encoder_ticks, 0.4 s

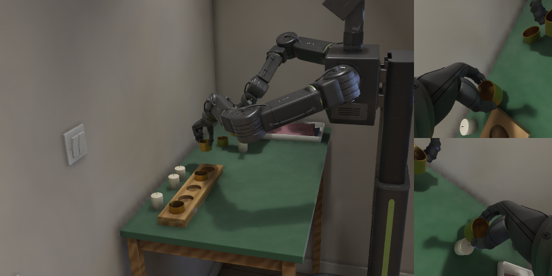R joints 99 36 -120 117 46 -70 106, 509 -124 110, 0 0 -100, 98 -19 0, 43, tips 12 10 105, 21 66 106, 5 66 105, -8 36 47, -19 35 42. L joints 70 34 -80 95 51 -58 37, 582 63 110, 1 0 -100, -88 47 -1, 43, tips 13 -8 105, 20 -63 106, 5 -63 105, -9 -35 47, -18 -35 43. Torso joints 787. Base. Camera -8 1644 749, 32 -88 -35, -94 -33 -5
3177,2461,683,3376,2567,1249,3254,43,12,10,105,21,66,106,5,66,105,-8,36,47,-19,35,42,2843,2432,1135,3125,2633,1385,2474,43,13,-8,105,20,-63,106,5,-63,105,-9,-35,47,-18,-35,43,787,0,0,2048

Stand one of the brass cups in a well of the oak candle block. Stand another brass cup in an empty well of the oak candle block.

3164,2357,704,3307,2579,1300,3195,28,13,27,103,20,58,105,5,57,103,-8,36,47,-18,35,42,2823,2566,1152,3196,2635,1392,2494,28,14,-24,103,19,-55,104,5,-55,103,-9,-35,47,-18,-35,43,788,0,0,2048
